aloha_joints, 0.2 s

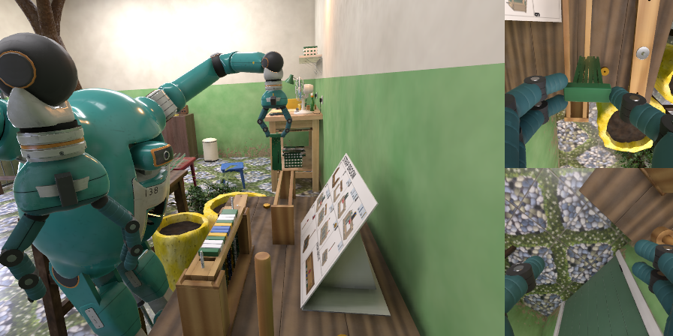R joints 79 123 -63 120 113 -84 -28, 310 -462 294, 0 0 -100, 68 74 0, 84, tips 0 -51 145, 12 50 147, -12 50 147. L joints 134 85 -109 105 -65 84 -137, 449 305 330, 1 0 -100, -100 -5 -1, 38, tips 0 27 145, 12 -27 147, -12 -28 147. Torso joints 456. Base. Camera 589 -726 504, -21 94 -28, 98 20 -6
[2.330, 1.479, -1.898, 1.837, -1.135, 1.472, -2.383, 0.30, 0.000, 0.027, 0.145, 0.012, -0.027, 0.147, -0.012, -0.028, 0.147, 1.387, 2.153, -1.105, 2.102, 1.972, -1.460, -0.497, 0.66, 0.000, -0.051, 0.145, 0.012, 0.050, 0.147, -0.012, 0.050, 0.147, 0.456, 0.000, 0.000, 0.000]

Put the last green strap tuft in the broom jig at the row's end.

[2.373, 1.391, -1.897, 1.892, -1.095, 1.430, -2.252, 0.18, 0.000, 0.018, 0.143, 0.012, -0.019, 0.145, -0.012, -0.019, 0.145, 1.391, 2.159, -1.103, 2.103, 1.975, -1.461, -0.499, 0.67, 0.000, -0.051, 0.145, 0.012, 0.050, 0.146, -0.012, 0.051, 0.146, 0.455, 0.000, 0.000, 0.000]
